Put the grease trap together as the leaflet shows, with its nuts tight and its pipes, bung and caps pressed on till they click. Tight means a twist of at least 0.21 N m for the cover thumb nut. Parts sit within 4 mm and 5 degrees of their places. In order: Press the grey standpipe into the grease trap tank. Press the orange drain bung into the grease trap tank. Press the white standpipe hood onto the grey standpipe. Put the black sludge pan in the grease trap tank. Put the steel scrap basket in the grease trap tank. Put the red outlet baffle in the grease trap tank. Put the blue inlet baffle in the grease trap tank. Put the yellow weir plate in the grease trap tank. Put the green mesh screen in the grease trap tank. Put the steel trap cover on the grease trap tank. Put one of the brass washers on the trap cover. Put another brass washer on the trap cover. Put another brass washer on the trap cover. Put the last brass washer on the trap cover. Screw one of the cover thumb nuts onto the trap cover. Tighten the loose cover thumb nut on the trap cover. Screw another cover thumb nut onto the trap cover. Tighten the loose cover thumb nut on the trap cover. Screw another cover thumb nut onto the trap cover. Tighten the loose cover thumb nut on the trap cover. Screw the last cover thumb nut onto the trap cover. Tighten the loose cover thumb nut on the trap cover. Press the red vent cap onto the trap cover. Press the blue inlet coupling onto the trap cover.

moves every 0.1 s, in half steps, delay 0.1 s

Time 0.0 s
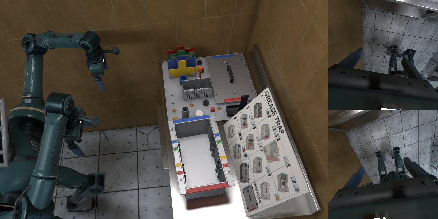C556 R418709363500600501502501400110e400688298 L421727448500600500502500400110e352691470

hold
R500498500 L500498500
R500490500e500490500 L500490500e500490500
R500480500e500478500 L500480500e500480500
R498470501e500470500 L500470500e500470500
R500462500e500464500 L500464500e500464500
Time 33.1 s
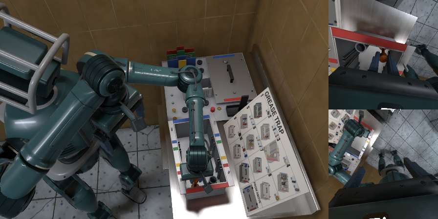C556 R469649334500600501443501418110e416628292 L514755339500600499401500487021e512695415

L501518502
L500522500
L499522498
L500520500
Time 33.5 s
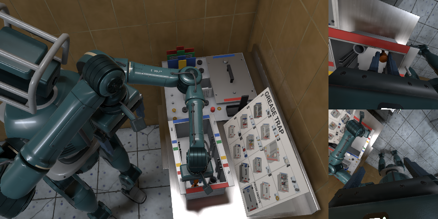C556 R469649334500600501443501418110e416628292 L514759339500600499401500487021e512697415

L501520502
L501520502
L501520502
L501518502502500499500
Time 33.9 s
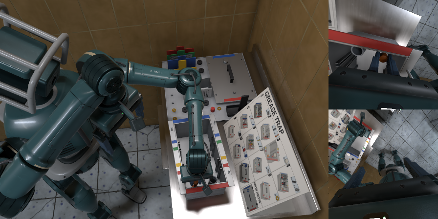C556 R468649334500600501443501418110e416628292 L514762339500600499401500487021e512698415

hold
L501512502
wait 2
L501506502
L501502502500500500515
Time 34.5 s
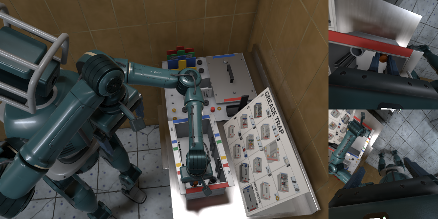C556 R469649334500600501443501418110e416628292 L514762339500600499401500487021e512699414

L500500500500500500512
L500500500
hold
L500498500
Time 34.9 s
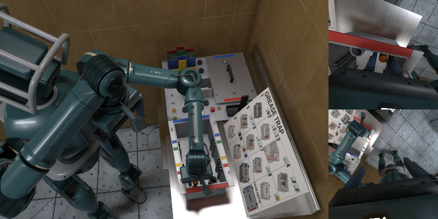C556 R469649334500600501443501418110e416628292 L513762339500600499401500487033e512699415

L500486500
L500468500
L500440500
L499418503
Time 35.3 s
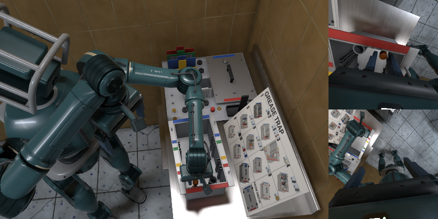C556 R469649334500600501443501418110e416628292 L514757339500600500401500487033e512697415

L501414515e507454514
L504430534501500502522e505464531
L511460564e500482561
L515490589e494494584
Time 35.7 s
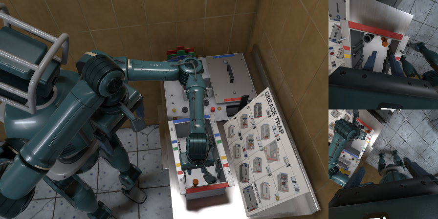C556 R469649334500600501443501418110e416628292 L514740344500600499401500487042e513689419

L515506603e486498599
L514508605e479496599
L516508604e471494601
L516510604e465490597
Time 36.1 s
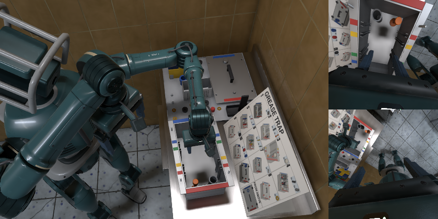C556 R469649334500600501443501418110e416628292 L518741367500600499401500487055e510688440

L515510603
L514508605
L515508607
L516508604
